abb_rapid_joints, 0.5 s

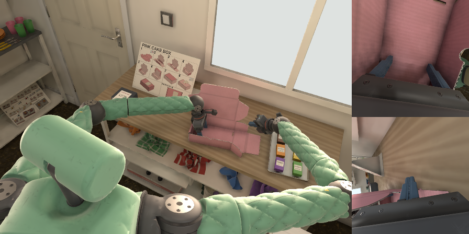R joints 64 74 -83 87 129 -31 5, 834 -580 49, 59 52 -62, -13 -69 -71, 0. L joints 77 0 -93 71 85 -69 -30, 775 -319 17, -5 -26 -97, -98 18 0, 90. Torso joints 719. Base. Camera -230 -281 1136, 70 8 -71, 10 -99 -1
T_ROB_R: MoveAbsJ [64.2,74.5,-82.9,87.0,129.2,-31.3,4.8], vmax, fine, tool0;
T_ROB_R: g_MoveTo 0.0;
T_ROB_L: MoveAbsJ [76.7,-0.5,-93.1,71.2,85.4,-69.3,-29.5], vmax, fine, tool0;
T_ROB_L: g_MoveTo 89.9;
Set_torso [719.2];
Set_base [0.0,0.0,0.0];

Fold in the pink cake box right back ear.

T_ROB_R: MoveAbsJ [68.5,76.1,-89.3,93.7,118.8,-28.1,14.2], vmax, fine, tool0;
T_ROB_R: g_MoveTo 4.7;
T_ROB_L: MoveAbsJ [76.2,-0.6,-93.4,70.7,85.2,-69.0,-29.8], vmax, fine, tool0;
T_ROB_L: g_MoveTo 90.4;
